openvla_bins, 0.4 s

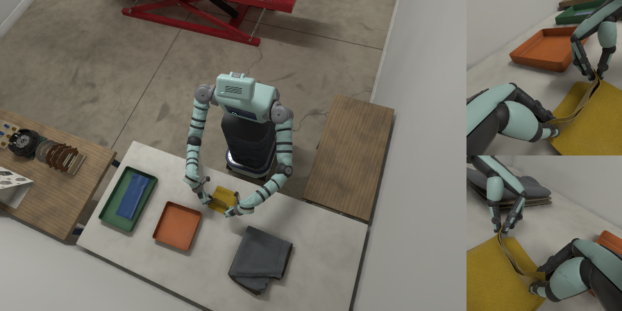R -129 262 1557, 52 26 81, -1 95 -30, 0, tips 13 30 105, 18 41 105, 6 41 106. L -27 311 1524, -9 -3 100, 75 -66 5, 0, tips 13 -31 106, 19 -42 105, 3 -43 106. Base. Camera 1580, -10 -36 -93

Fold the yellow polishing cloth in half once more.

127 130 129 129 129 128 1 128 128 128 128 128 128 128 128 128 127 130 130 130 128 128 0 128 128 128 128 128 128 128 128 128 128 128 128
